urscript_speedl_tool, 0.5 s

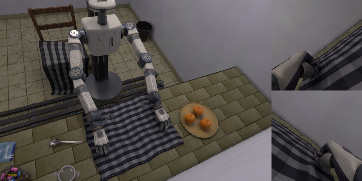R -39 1032 256, 24 80 -55, 32 -60 -73, 0, tips 13 49 122, 21 49 125, 6 50 126, -12 47 122, -28 49 109. L 317 1033 415, 24 80 -55, -32 60 74, 0, tips 12 -50 121, 21 -49 125, 3 -53 125, -13 -47 122, -28 -49 109. Camera 1044, 11 82 57, 99 -13 0

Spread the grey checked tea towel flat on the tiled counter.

speedl(in_tool([0.001, 0.006, -0.021, 0.00, 0.00, 0.00]), a=5) # right
rq_move(255) # right
set_thumb([0.000, 0.000, 0.000]) # right
set_index([0.000, 0.000, 0.000]) # right
set_middle([0.000, 0.000, 0.000]) # right
set_ring([0.000, 0.000, 0.000]) # right
set_little([0.000, 0.000, 0.000]) # right
speedl(in_tool([0.000, -0.005, -0.019, 0.00, 0.00, 0.00]), a=5) # left
rq_move(255) # left
set_thumb([0.000, 0.000, 0.000]) # left
set_index([0.000, 0.000, 0.000]) # left
set_middle([0.000, 0.000, 0.000]) # left
set_ring([0.000, 0.000, 0.000]) # left
set_little([0.000, 0.000, 0.000]) # left
